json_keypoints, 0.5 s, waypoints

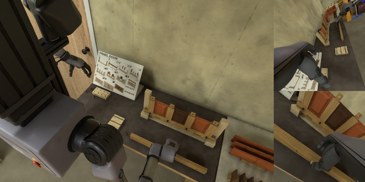R 381 -396 66, 2 0 -100, 100 3 2, 52, tips 15 14 125, 24 80 125, 5 80 125, -11 40 66, -27 38 60. L 440 260 373, 0 1 -100, -50 87 1, 96, tips 15 12 123, 26 -105 124, 5 -106 125, -16 -106 122, -40 -102 103. Base. Camera -131 -414 1141, 60 29 -74, 45 -89 2
{"right": {"points": [379.2, -396.3, 186.1, 345.6, -397.3, 65.5, 417.3, -395.1, 66.8], "thumb": [14.9, 13.7, 124.7], "index": [23.5, 80.5, 125.1], "middle": [5.0, 80.4, 125.5], "ring": [-11.3, 40.3, 65.8], "little": [-27.1, 37.7, 59.7]}, "left": {"points": [440.2, 259.1, 493.4, 410.8, 310.2, 373.9, 468.8, 209.7, 373.0], "thumb": [15.0, 12.0, 123.1], "index": [25.9, -105.4, 124.4], "middle": [5.0, -106.2, 125.3], "ring": [-16.1, -106.3, 121.7], "little": [-39.7, -102.0, 103.2]}, "base": [0.0, 0.0, 0.000]}

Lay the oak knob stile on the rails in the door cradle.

{"right": {"points": [379.7, -396.6, 160.2, 346.3, -397.7, 39.5, 418.0, -395.5, 40.9], "thumb": [15.0, 14.1, 124.7], "index": [23.5, 79.9, 125.1], "middle": [5.0, 79.8, 125.4], "ring": [-11.5, 40.2, 65.0], "little": [-27.3, 37.5, 58.9]}, "left": {"points": [440.3, 259.2, 493.5, 410.9, 310.2, 374.0, 468.9, 209.8, 373.1]}, "base": [0.0, 0.2, 0.000]}
